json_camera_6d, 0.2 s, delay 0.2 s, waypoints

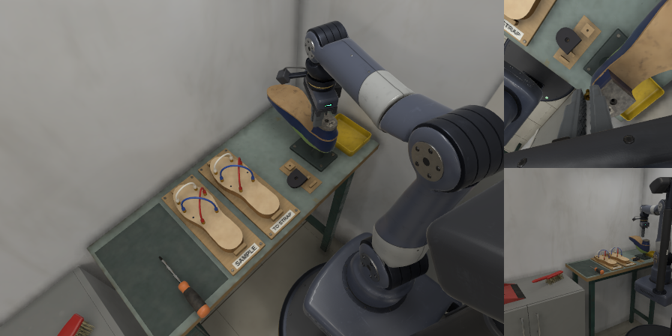R 161 -121 868, 7 56 83, -18 -81 56, 8. Base. Camera 884, -7 -55 -83
{"arm": {"position": [0.161, -0.121, 0.868], "rotation": [-0.981, 0.189, -0.050, -0.185, -0.807, 0.561], "gripper": 0.008}, "base": [0.000, 0.000, 0.000]}

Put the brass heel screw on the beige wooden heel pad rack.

{"arm": {"position": [0.153, -0.111, 0.864], "rotation": [-0.991, -0.058, 0.117, 0.114, -0.828, 0.550], "gripper": 0.007}, "base": [0.000, 0.000, 0.001]}
